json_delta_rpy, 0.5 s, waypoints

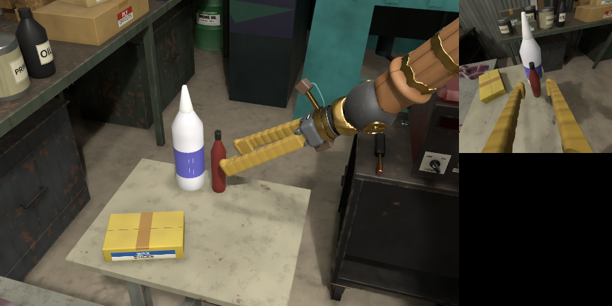R 932 389 113, 63 52 -58, 64 -77 0, 63. Camera 282 764 675, 71 -39 -59, -48 -88 0

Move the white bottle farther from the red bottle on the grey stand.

{"arm": {"position": {"x": 4.4, "y": 2.9, "z": 86.1}, "rotation": {"roll": 0.2, "pitch": -0.2, "yaw": 1.2}, "grip": 0.76}}
